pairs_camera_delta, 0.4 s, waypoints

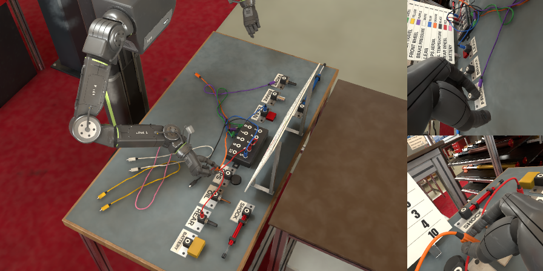R 43 120 1563, 90 26 34, -1 80 -60, 2, tips 13 28 105, 13 48 106, 5 37 56, -8 35 50, -18 34 45. L 213 -444 1933, 37 61 70, 10 -78 62, 12, tips 12 -22 105, 13 -57 105, 5 -37 62, -8 -34 55, -18 -33 50. Base. Camera 1381, -3 -63 -78

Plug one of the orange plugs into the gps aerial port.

R: position x=+28 y=+0 z=+21 rotation rx=+0.0 ry=+12.6 rz=+10.2 grip=-2 thumb thumb_x=+2 thumb_y=+8 thumb_z=-2 index index_x=+1 index_y=-8 index_z=-2 middle middle_x=+0 middle_y=+0 middle_z=+0 ring ring_x=+0 ring_y=+0 ring_z=+0 little little_x=+0 little_y=+0 little_z=+0 | L: position x=+0 y=+0 z=+0 grip=+1 thumb thumb_x=+0 thumb_y=+0 thumb_z=+0 index index_x=-1 index_y=-1 index_z=+0 middle middle_x=+0 middle_y=+0 middle_z=+0 ring ring_x=+0 ring_y=+0 ring_z=+0 little little_x=+0 little_y=+0 little_z=+0 | base forward=+0 left=+0 turn_left=+0.0
